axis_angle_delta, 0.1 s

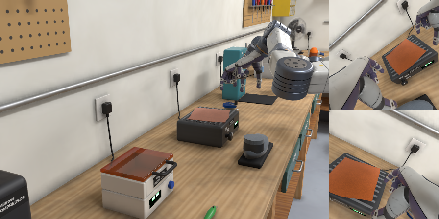R 668 -99 195, 0 28 -96, 100 0 0, 51, tips 15 0 124, 15 89 125, 6 44 74, -10 40 67, -21 39 60. L 557 95 262, 0 -4 -100, -100 0 0, 51, tips 15 0 124, 15 -89 125, 6 -43 74, -10 -40 66, -21 -39 60. Base. Camera 238 1414 555, 43 -86 -28, -89 -45 -1

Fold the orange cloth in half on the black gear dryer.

right position: 0.0 0.0 0.0; gripper: 3.4; thumb: 0.0 1.3 0.0; index: 0.0 -1.3 0.0; middle: 0.0 0.1 0.0; ring: 0.0 0.0 0.0; little: 0.0 0.0 0.0
left position: 2.6 0.4 -1.6; rotation: -1.00 -0.03 0.00 4.0; gripper: 3.4; thumb: 0.0 -1.3 0.0; index: 0.0 1.3 0.0; middle: 0.0 -0.1 0.0; ring: 0.0 0.0 0.1; little: 0.0 0.0 0.0
base: 0.0 0.0 0.0
